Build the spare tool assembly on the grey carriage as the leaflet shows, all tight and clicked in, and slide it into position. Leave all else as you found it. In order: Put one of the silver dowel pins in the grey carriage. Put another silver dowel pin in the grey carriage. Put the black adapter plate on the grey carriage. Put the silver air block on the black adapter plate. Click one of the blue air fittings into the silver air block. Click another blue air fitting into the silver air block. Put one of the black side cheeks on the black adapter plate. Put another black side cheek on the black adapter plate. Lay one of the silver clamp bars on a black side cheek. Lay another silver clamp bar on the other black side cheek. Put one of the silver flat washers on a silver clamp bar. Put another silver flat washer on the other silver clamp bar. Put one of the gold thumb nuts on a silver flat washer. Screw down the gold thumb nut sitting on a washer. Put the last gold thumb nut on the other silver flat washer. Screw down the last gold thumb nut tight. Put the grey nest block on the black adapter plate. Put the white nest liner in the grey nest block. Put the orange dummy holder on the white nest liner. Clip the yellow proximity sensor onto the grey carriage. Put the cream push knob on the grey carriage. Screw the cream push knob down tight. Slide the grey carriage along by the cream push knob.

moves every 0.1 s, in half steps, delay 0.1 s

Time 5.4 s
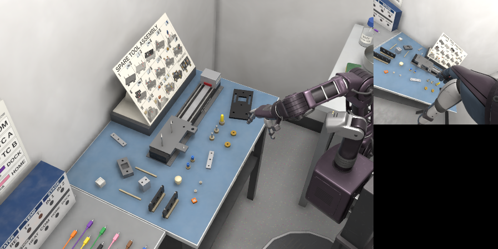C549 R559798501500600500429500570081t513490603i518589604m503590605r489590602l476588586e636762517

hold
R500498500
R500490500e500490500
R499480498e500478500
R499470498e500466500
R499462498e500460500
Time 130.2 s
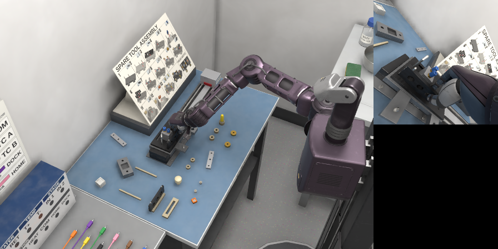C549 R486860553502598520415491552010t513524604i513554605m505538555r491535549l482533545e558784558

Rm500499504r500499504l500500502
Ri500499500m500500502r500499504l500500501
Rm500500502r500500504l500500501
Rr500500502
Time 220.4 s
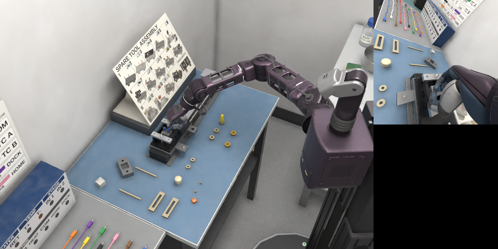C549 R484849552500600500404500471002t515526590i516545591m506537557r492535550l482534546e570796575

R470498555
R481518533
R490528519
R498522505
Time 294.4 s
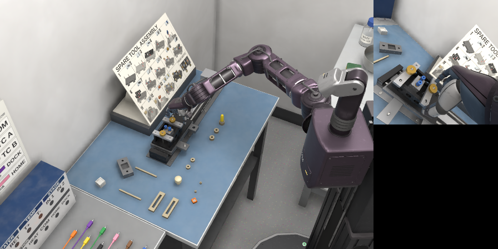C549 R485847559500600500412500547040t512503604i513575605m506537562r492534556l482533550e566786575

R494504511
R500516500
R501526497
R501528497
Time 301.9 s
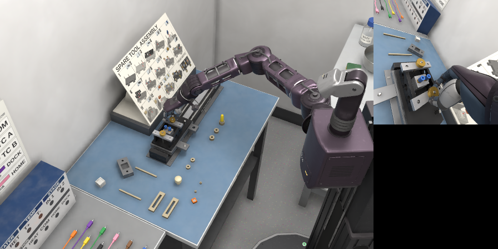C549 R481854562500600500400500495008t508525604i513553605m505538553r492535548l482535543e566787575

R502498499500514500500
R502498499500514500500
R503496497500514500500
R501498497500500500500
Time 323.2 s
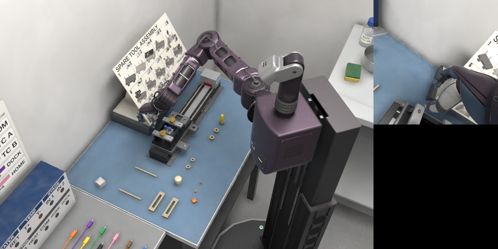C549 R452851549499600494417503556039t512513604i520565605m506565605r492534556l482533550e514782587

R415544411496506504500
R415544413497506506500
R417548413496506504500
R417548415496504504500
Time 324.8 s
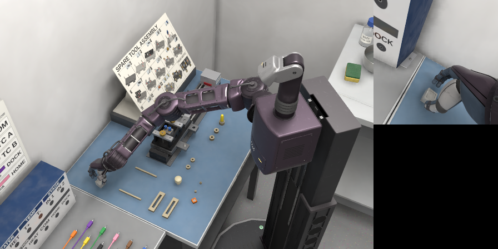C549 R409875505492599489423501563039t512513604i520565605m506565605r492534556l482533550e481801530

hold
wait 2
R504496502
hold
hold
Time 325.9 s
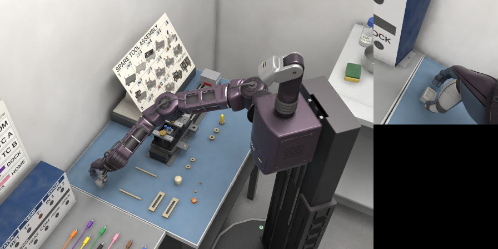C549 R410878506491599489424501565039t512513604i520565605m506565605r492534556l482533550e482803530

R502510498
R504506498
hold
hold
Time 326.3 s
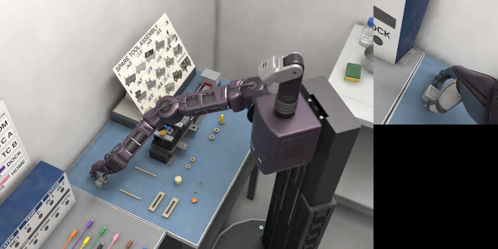C549 R410880506491599489424501565039t512513604i520565605m506565605r492534556l482533550e482804529

hold
R502498500
hold
Rt500512500i500488500m500488500
Rt500504500i500498500m500499500
Rt501509498i500496499m500496499r500500498l500500499
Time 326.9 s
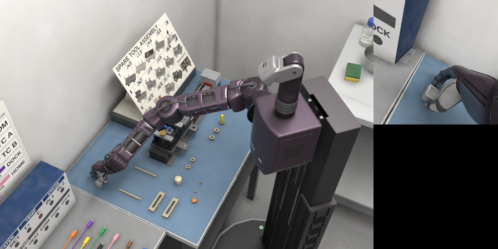C549 R410880506491599489424501565027t512519605i520559606m506559605r492534556l482533550e482804529

Rt500499500i500495500m500495500r500501500l500500501
Ri500496500m500496500
Ri500501500m500501500r500500501
Rt501506499i499502499m500501499r500500499l500500499
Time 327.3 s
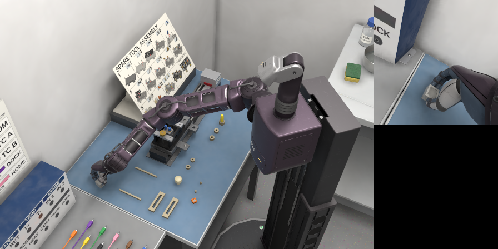C549 R410880506491599489424501565028t512518605i520558605m506559605r492534556l482533550e482804529

Rt501510498i499498499m500498499r500500497l500500498
Rt501514497i499494499m499494499
Rt501511498i500493499l501500498
R502496500r500500498l501500498
R502492500m500494498r500500498
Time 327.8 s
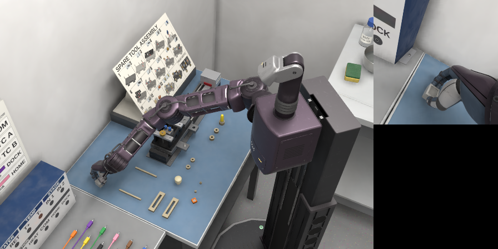C549 R410880506491599489424501565024t513522604i520558605m505558605r492534553l482533548e482804529

R502488498r500500498l500500498
R502482498m500495498r500500498l500500498
R504478498
R504474500t500511497r500500498l500500498
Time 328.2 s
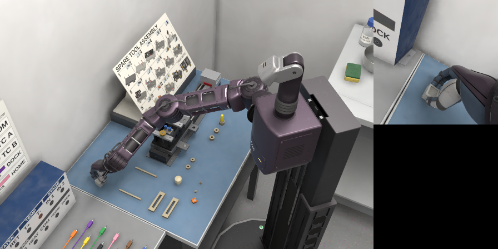C549 R410877506491599489424500565024t513521604i520558605m505558605r492534550l482533545e482802531

R504478500e495482509
hold
Rt501511497r500501499l500501499
hold
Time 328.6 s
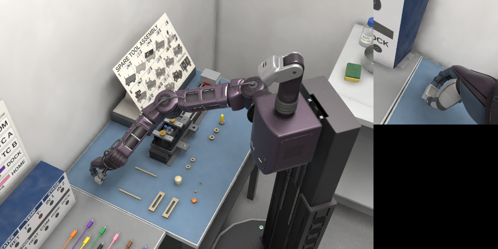C549 R410874506491599489424501565024t512521604i520558605m505558605r492534549l482533544e481800532

hold
R489486505500494500500
R475472513500488500500r499501499l500501499
R464458518500482502500
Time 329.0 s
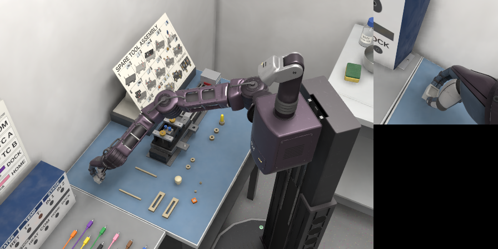C549 R407872507492599489422501562024t512522604i520558605m505558605r492535548l482534543e481799532

R462454521500480502500
R464456520500480502500
R468460518500482500500
R471466513500484500500
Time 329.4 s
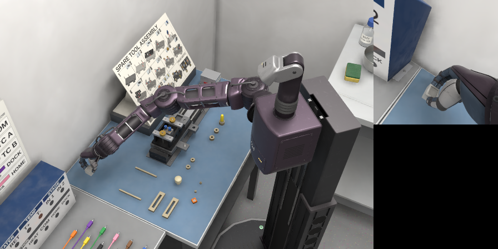C549 R400864511493599488414500551024t512522604i520558605m505558605r491536547l482535543e480796534

R479474511500488500500
R489484505
R498492502500498502500
hold
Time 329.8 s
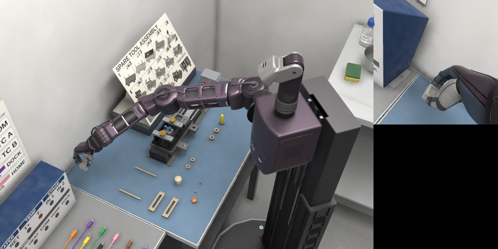C549 R396860513494599487411500546024t512522604i520558605m505558605r491536547l482535543e480795533

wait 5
R504498498
hold
hold
hold
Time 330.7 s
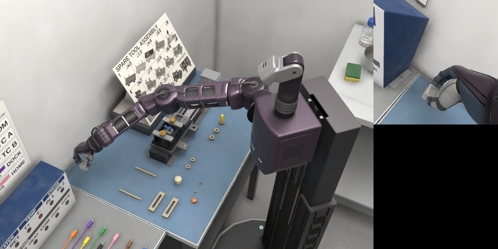C549 R397860513493599487411500546024t512522604i520558605m505558605r491536547l482535543e480795533

B496501497
B486505487
B472511473
R512492500 B458517459
B449521450
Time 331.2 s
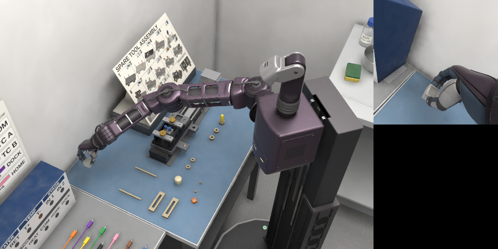C549 R405861522493599488414500550024t512522604i520558605m505558605r491536547l482535543e494794540

B445522447
B446521449
B451519454
B463515464
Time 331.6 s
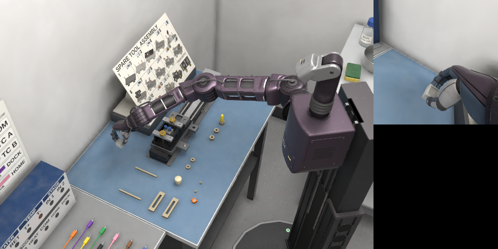C549 R437860545491599489422500562024t512522604i520558605m505558605r491536547l482535543e525795549

B477509477
hold
R492506501501500497500
hold
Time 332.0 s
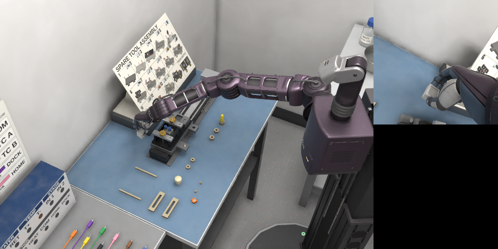C549 R449860552490599489425500566024t512522604i520558605m505558605r491536547l482535543e534795551

R499500498
hold
hold
hold
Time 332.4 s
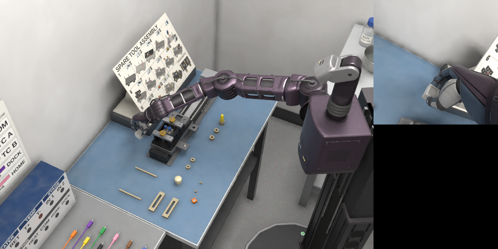C549 R448860552491599490425500566024t512522604i520558605m505558605r491536547l482535543e534795551

Rt502510498i498494499
hold
hold
R506474500500498500500
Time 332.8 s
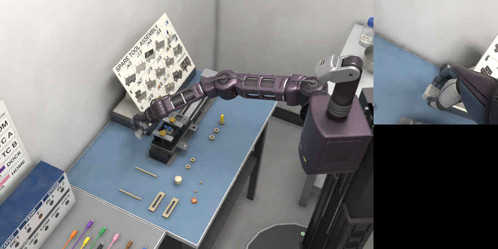C549 R448861552491599490425500566024t513521604i519558605m505558605r491536547l482535543e534795551

R515450505500494500500
R532430516500492500500
R554430529500490500500
R580438542498488501500
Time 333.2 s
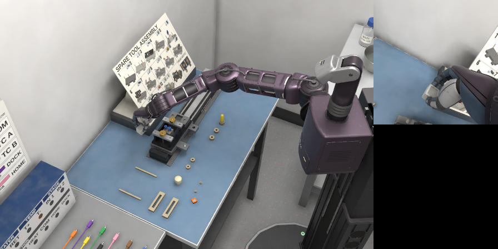C549 R452851554491599489423500563024t513521604i519558605m505558605r491536547l482535543e539787564

R599454552498486501500e586464611
R607472555499486498500t500511497i500494498e594472599
R604490554499488498500e596484583
R593506548499488498500e587492565
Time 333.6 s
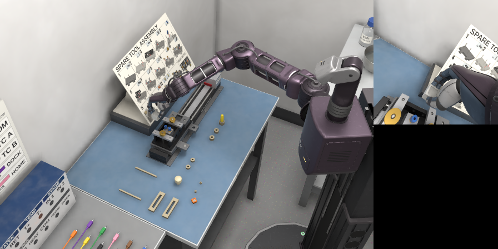C549 R471843565492599489417500556024t513521604i519557605m505558605r491536547l482535543e557781583

R582524541499488498500
R562540532499490498500
R543548522499492498500
R524548512499494498500
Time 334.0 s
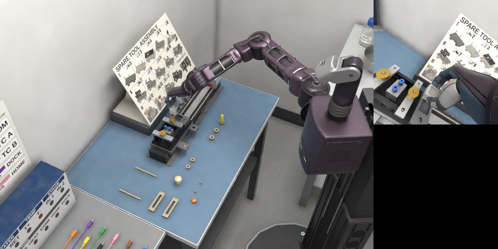C549 R485849573493599488414500550024t512521604i519557605m505558605r491536547l482535543e569783591

R512540504499496498500
R504526500
hold
R501500497
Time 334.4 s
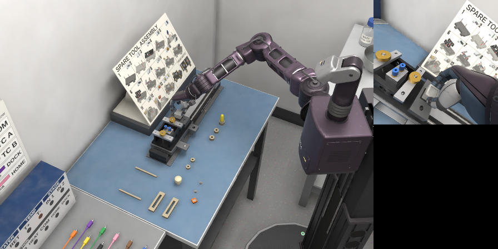C549 R487856574494599487412501548024t512521604i519557605m505558605r491536547l482535543e569785591

hold
hold
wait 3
Rt499511498i500495499
R499498498
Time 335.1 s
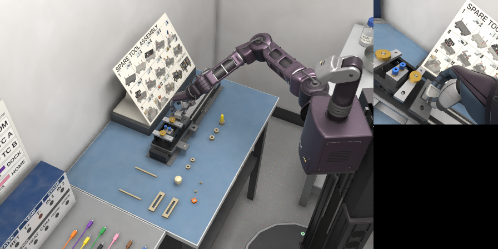C549 R487856574494599487412501548024t512521604i519557605m505558605r491536547l482535543e569785591

hold
hold
hold
R501500497t502511497
R499502496498502501500
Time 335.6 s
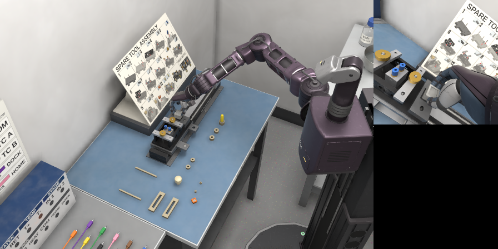C549 R487856574494599487412501548024t511521605i520557605m505558605r491536547l482535543e569785590

R499506496497504499500
R499506498
R499506498
R502504499
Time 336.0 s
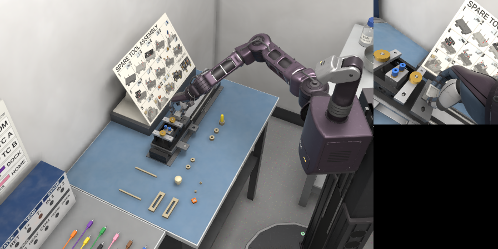C549 R487857574494599486413502550024t512521604i520557605m505558605r491536547l482535543e568785590

R501506497
R502508499
R501510497
R501494497
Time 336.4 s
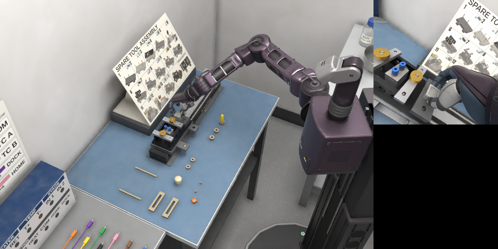C549 R487859574494599486413502550024t512521604i520557605m505558605r491536547l482535543e567786590

hold
hold
hold
hold
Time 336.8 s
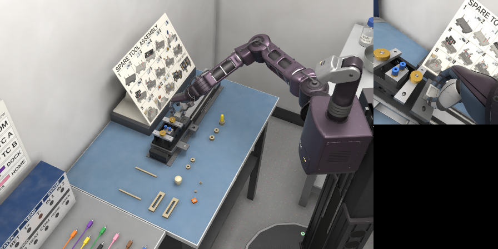C549 R487858574494599486413502550024t512521604i520557605m505558605r491536547l482535543e568786590

hold
R502496499
R502494499
hold
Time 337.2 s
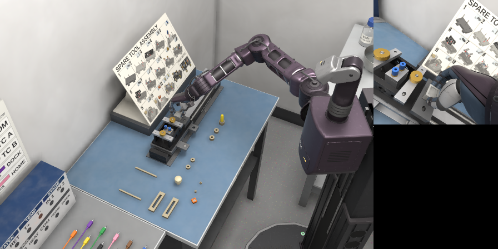C549 R487857574494599486413502550024t512521604i520557605m505558605r491536547l482535543e568785590

hold
R501498497
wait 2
R501498497501498502500
R501500497499498503500
R502502499499498503500
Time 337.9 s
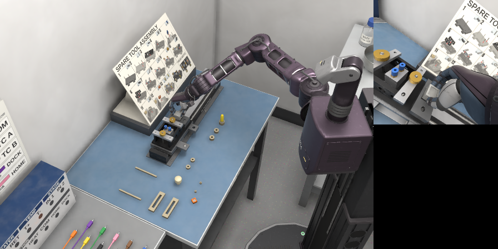C549 R487857574494599486413502549024t512521604i520557605m505558605r491536547l482535543e568785590

R502504499t502511498
R501506497
R501508497
R501510497
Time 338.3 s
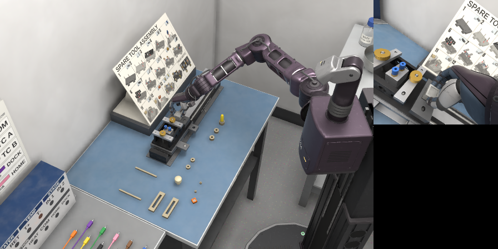C549 R487858574493599485413501549024t512521605i520557605m505558604r491536547l482535543e568786590

R501508497
R501508497
R501508497
hold
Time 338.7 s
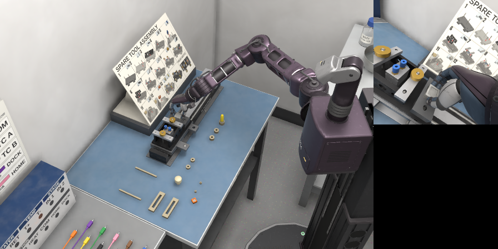C549 R487860574493599485413501548024t512521605i520557605m505558604r491536547l482535543e568787590

hold
hold
hold
hold
hold
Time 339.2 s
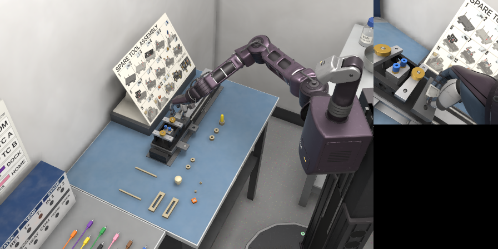C549 R487860574493599485413501548025t512520605i519558605m505558605r491536547l482535543e568787590

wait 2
Rt501508498i499496499m500497499
Rt500503500i500499500m500499500
Rt500499500i500501500m500501500
Rt500497500i500503500m500503500
Rt500496500i500505500m500505500
Ri500504500m500504500
Ri500501500
hold
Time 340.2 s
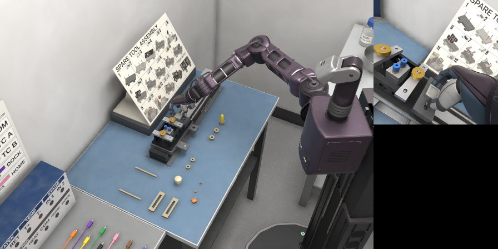C549 R487860574493599485413501548033t512517605i520562605m505562604r491536547l482535543e568787590

Rm500502501
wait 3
R500498500m500502500
R500492500
R499484498
R501474497t500499500m500499500r500500501l500499503
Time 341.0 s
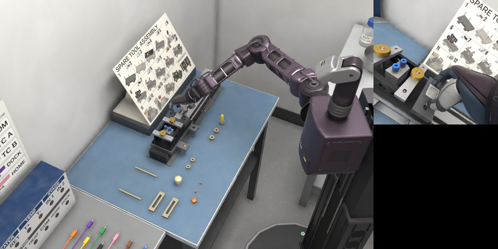C549 R487859574493599485413501549034t512516605i519562605m505564605r491536547l482535543e568786590

R503470497i500501500r500499505
R503476497l501498505
R501488497r500499503l500500503
Rr500500502l500500502
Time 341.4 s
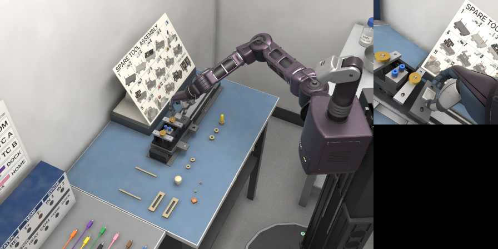C549 R487855574493599485413501549034t512516605i520562605m505563605r491535552l482533547e569785591

Rr500500502l500500501
Rl500500501
Rr500500502
Rl500500501
hold
Rl501500501
Ri500502501r500499501
Rt500494501i499508502m499491496
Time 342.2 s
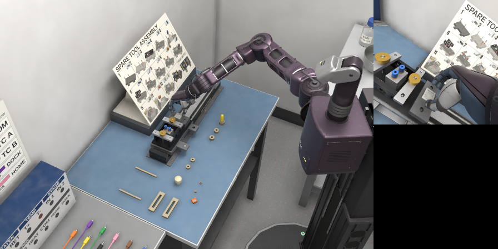C549 R487855574493599485413501548035t512516605i520563605m505563605r491534555l482534549e569785591

Rt500485501i496517501m499480483
Rt501478499i496522498m500475466l500499500
Rt501480497i495518497m501483467
Ri496510497m501494476
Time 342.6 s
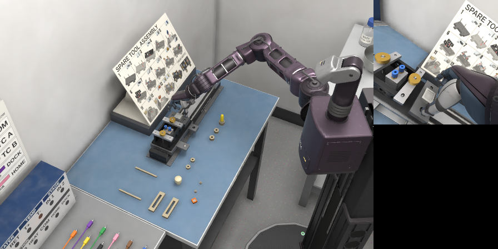C549 R487855574493599485413501548056t513493604i515588604m505537570r491533556l482533550e569785591

Rm500498492
Ri499500500m500500495
Rt500499500
hold
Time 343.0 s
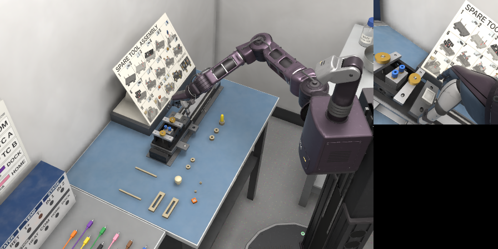C549 R487855574493599485413501548060t513489603i513588604m505536563r491533556l482533550e569785591

hold
hold
R501476491502482499500t500517501i500488501
R504452481502462499500
R507446457503446501500i500487501
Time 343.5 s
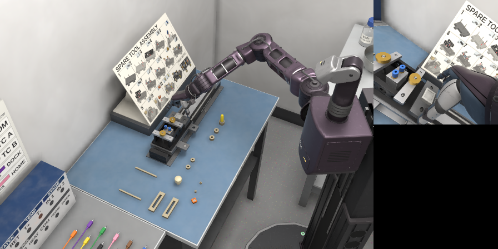C549 R487852573495599485409501542049t513498605i513582605m505537562r491533556l482533550e571783592

R512460431504438500500t500512500i500488500
R514482413504432500500t500514500i500487500
R513502407504430500500t500507500i500489500
R514520409504432500500t500503500i500495500
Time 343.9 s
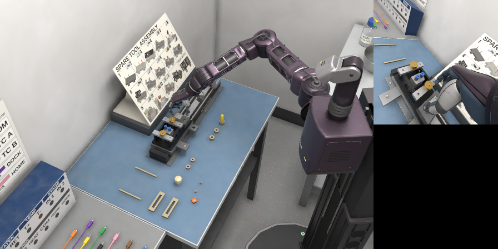C549 R489846559500599487400500499024t513514605i513566605m505537562r491533556l482533550e570782591

R516528408503432501500t500501500i500495500e466500483
R517532410503432501500t500502500
R515534411503432503500t500504500
R515538411503432503500i500496499
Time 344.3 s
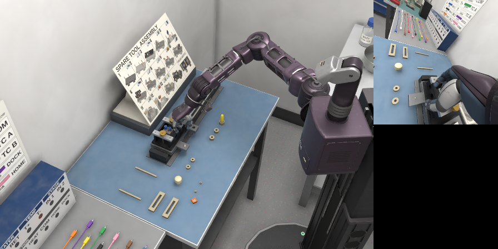C549 R492851542505599491411500454019t513516604i513560605m505537562r491533556l482533550e562783587

R516538413501432504500i500499500
R516538413501430504500t500504499i500496499r500500499
R516538414501430504500t500501500i500501500r500501500
R517540412502430506500
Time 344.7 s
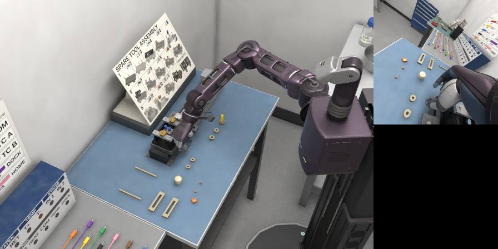C549 R495860523506600496447499415014t513521604i513557605m505536562r491533555l482533550e553790579

R517540412500432506500t500498501
R516538413500432504500t500499500
R516538414500430504500e455540427
R516538414500432504500e453536417
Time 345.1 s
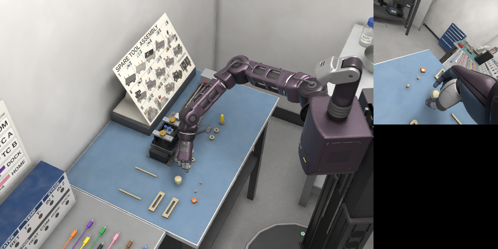C549 R498867508505600498486498401016t513519605i513559605m505537562r491534556l482533550e544800567

R517538416498434505500e458534413
R515534423498438505500
R513530433500446504500
R511524444500456504500
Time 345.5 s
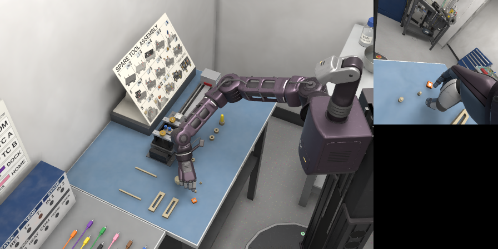C549 R501875492503600497531497405016t513519604i513559605m505537562r491534556l482533550e536806549

R509520456499466503500
R507510474499480503500
hold
hold
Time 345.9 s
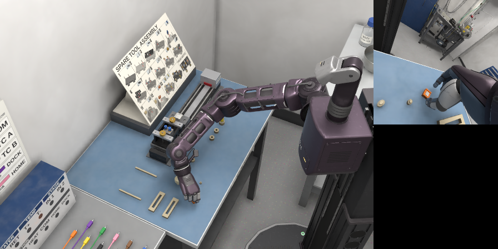C549 R502878484501600497549497413016t513519604i513559605m505537562r491534556l482533550e535809541

hold
hold
hold
R502510499502502499500e505500492
R504520500502504499500e507506491
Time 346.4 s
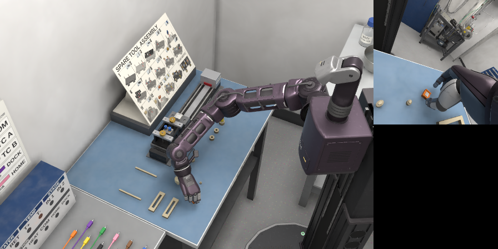C549 R502879485501600497549497413016t513519604i513559605m505537562r491534556l482533550e535809541

R504522500500504500500e506508493
R504516499
R502510499
R502506499
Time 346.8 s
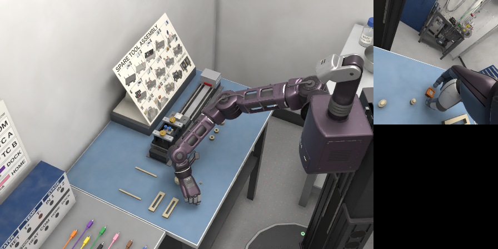C549 R502883485501600497547497412016t513519604i513559605m505537562r491534556l482533550e536810540

hold
hold
Rt500505500i500497500
hold
Ri500497500
